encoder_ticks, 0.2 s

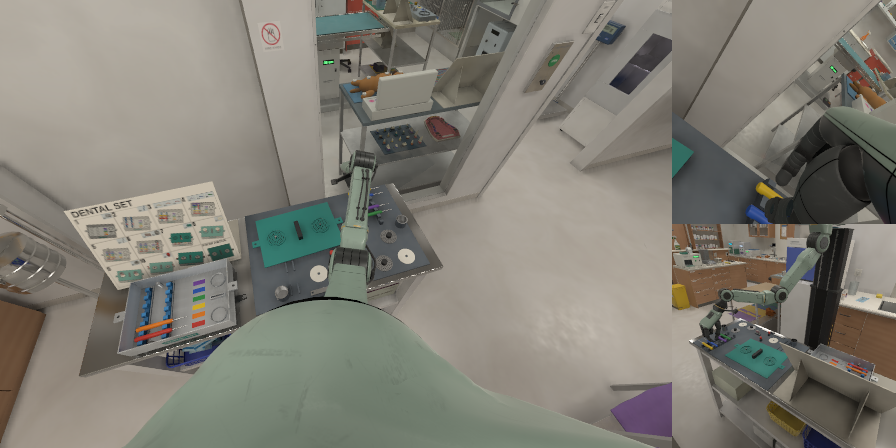R joints 15 37 65 8 -67 -26, 797 -149 950, 0 -13 -99, 99 14 -2, 6, tips 20 38 149, 21 75 150, 8 53 89, -13 48 80. Torso joints 730. Base. Camera 102 -8 1699, 57 -6 -82, -11 -99 0
2214,2473,2791,2143,1287,1755,6,20,38,149,21,75,150,8,53,89,-13,48,80,730,0,0,2048

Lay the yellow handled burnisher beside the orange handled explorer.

2242,2528,2672,2165,1363,1710,7,20,38,149,21,75,150,8,53,89,-13,48,80,730,0,0,2048
